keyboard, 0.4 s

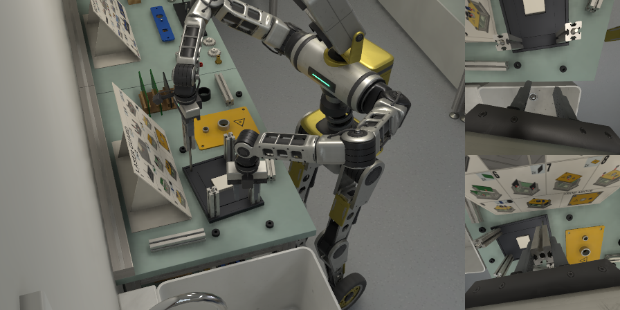R -144 1264 1350, 0 100 0, -40 0 92, 30. L 35 1303 1109, 0 100 0, 100 0 5, 44. Base. Camera 1475, 0 72 70, 100 0 0

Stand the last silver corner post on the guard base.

R> f70 x10
